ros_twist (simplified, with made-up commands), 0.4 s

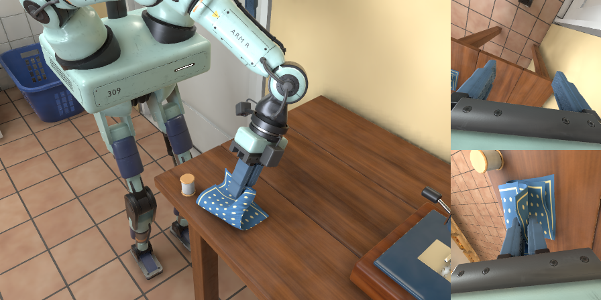R 506 -68 50, -1 -45 -89, 3 89 -45, 13. L 216 166 236, 0 0 -100, -26 97 0, 91. Camera 906 -421 591, -60 48 -64, 62 78 0

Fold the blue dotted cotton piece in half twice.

right_twist: {linear: {x: 0.000, y: 0.017, z: -0.031}, angular: {x: -0.39, y: 0.01, z: 0.00}}
right_gripper: {position: 0.007}
left_twist: {linear: {x: 0.000, y: 0.000, z: 0.000}, angular: {x: 0.00, y: 0.00, z: 0.00}}
left_gripper: {position: 0.091}
